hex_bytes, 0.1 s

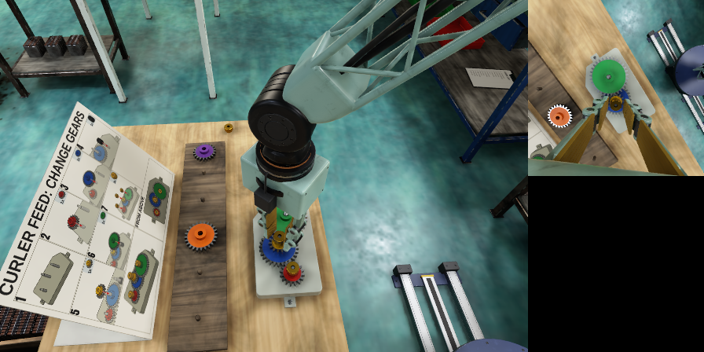R 30 624 338, 0 100 0, 80 0 -60, 37. Base. Camera 719, 0 78 62, 100 1 0

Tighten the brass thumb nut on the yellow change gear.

80080080080180061CC9C800800800
